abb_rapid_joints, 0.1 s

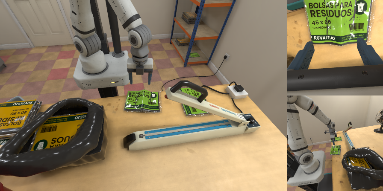R joints -45 8 131 0 41 55, 316 256 159, 0 -1 -100, 17 99 -1, 78. Torso joints 480. Camera 813 194 605, -66 11 -74, 15 99 0
MoveAbsJ [-45.0,8.3,131.3,-0.2,40.7,55.1], vmax, fine, tool0;
g_MoveTo 77.7;
Set_torso [480.0];

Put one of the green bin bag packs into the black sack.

MoveAbsJ [-45.6,10.0,132.0,-0.2,38.5,56.1], vmax, fine, tool0;
g_MoveTo 101.6;
